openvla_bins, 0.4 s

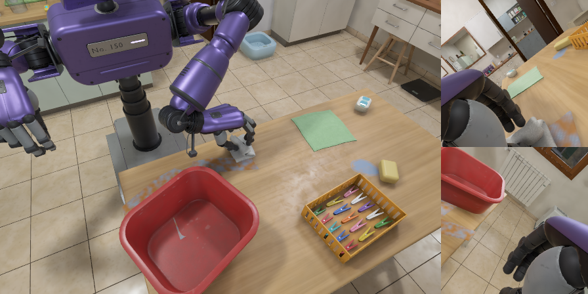R -577 -19 866, 0 66 75, 42 68 -60, 26, tips 26 56 218, 42 108 219, 11 108 219, -17 70 116, -37 68 105. L 88 -17 1117, 38 48 79, -84 54 8, 34, tips 26 -50 217, 41 -108 218, 11 -114 219, -17 -71 112, -37 -69 101. Camera 1681, 0 -66 -75

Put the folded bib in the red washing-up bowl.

128 128 128 128 128 128 40 128 128 128 128 128 128 128 128 128 128 128 128 128 128 128 125 129 126 128 128 128 65 128 126 128 128 130 128 128 130 128 128 128 130 128 129 129
